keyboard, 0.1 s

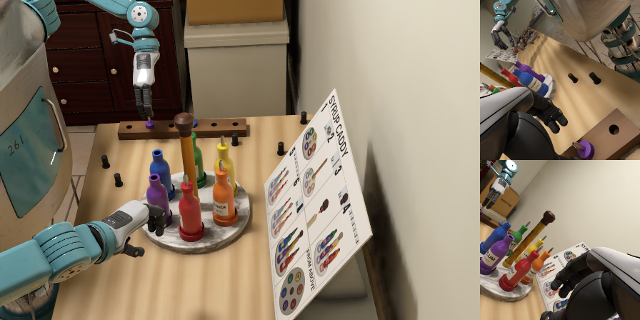R -194 833 790, 24 91 33, 55 -41 73, 30, tips 15 24 124, 24 69 125, 6 69 125. L -268 940 1353, 4 100 -3, -5 4 100, 45, tips 15 -17 124, 24 -77 125, 6 -77 125. Base. Camera 1026, -2 64 77, 100 4 0

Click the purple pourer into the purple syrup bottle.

L> f5 x1 thumb 0 -1 0
